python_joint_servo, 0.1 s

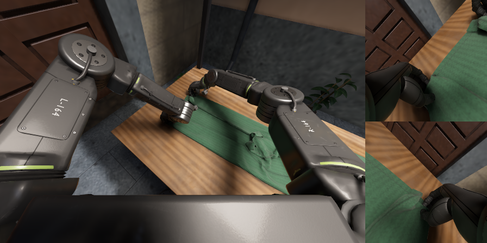R joints 77 18 -97 49 110 -38 -35, 669 -68 834, 3 3 -100, 59 80 4, 3, tips 14 37 100, 18 50 103, 4 55 104, -10 53 102, -23 55 92. L joints 102 4 -133 102 68 -78 148, 485 59 836, 2 2 -100, -72 -69 -3, 19, tips 13 -25 104, 17 -56 105, 3 -56 105, -10 -56 102, -23 -57 92. Torso joints 705. Base. Head 0 56. Camera 125 0 1363, 56 0 -83, 0 -100 0
right.servo_j([1.339, 0.319, -1.694, 0.850, 1.915, -0.665, -0.614])
right.gripper.move(0.003)
right.move_thumb(0.014, 0.037, 0.100)
right.move_index(0.018, 0.050, 0.103)
right.move_middle(0.004, 0.055, 0.104)
right.move_ring(-0.010, 0.053, 0.102)
right.move_little(-0.023, 0.055, 0.092)
left.servo_j([1.772, 0.076, -2.320, 1.779, 1.179, -1.361, 2.588])
left.gripper.move(0.019)
left.move_thumb(0.013, -0.025, 0.104)
left.move_index(0.017, -0.056, 0.105)
left.move_middle(0.003, -0.056, 0.105)
left.move_ring(-0.010, -0.056, 0.102)
left.move_little(-0.023, -0.057, 0.092)
torso.move(0.705)
base.move(0.000, 0.000, 0.000)
head.move(-0.001, 0.978)

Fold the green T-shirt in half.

right.servo_j([1.337, 0.318, -1.694, 0.848, 1.915, -0.665, -0.615])
right.gripper.move(0.000)
right.move_thumb(0.014, 0.039, 0.101)
right.move_index(0.018, 0.047, 0.103)
right.move_middle(0.004, 0.053, 0.104)
right.move_ring(-0.010, 0.050, 0.102)
right.move_little(-0.023, 0.052, 0.092)
left.servo_j([1.767, 0.075, -2.322, 1.777, 1.178, -1.359, 2.587])
left.gripper.move(0.000)
left.move_thumb(0.015, -0.044, 0.097)
left.move_index(0.017, -0.045, 0.102)
left.move_middle(0.003, -0.051, 0.103)
left.move_ring(-0.010, -0.051, 0.102)
left.move_little(-0.023, -0.054, 0.092)
